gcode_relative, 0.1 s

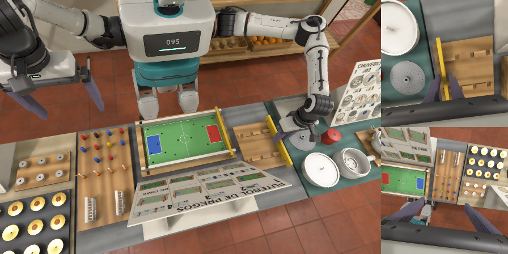R 404 -314 292, 0 0 -100, 0 -100 0, 128. L 508 386 16, 0 1 -100, 0 -100 -1, 26. Base. Camera 732 -116 747, -43 18 -89, 23 97 8

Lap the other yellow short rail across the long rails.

T2 G91 G1 X0.0 Y0.0 Z0.0 A0.0 B0.0 C0.0 S0.1
